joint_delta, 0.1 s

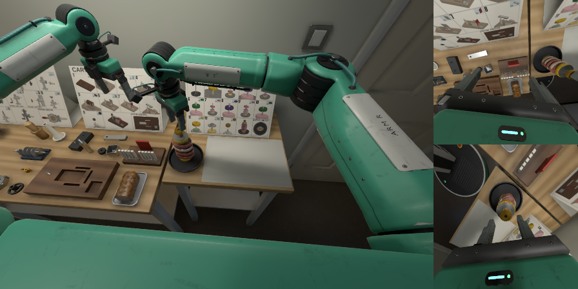R joints 95 -5 -89 79 -85 91 -55, 524 178 229, 0 0 -100, 65 76 0, 50. L joints 91 60 -77 94 91 -104 15, 600 403 282, 0 0 -100, -33 -94 0, 110. Torso joints 698. Base. Head 5 52. Camera 131 9 622, 62 5 -79, 8 -100 0

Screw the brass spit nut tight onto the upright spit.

R516518514524514515508510 B500500500
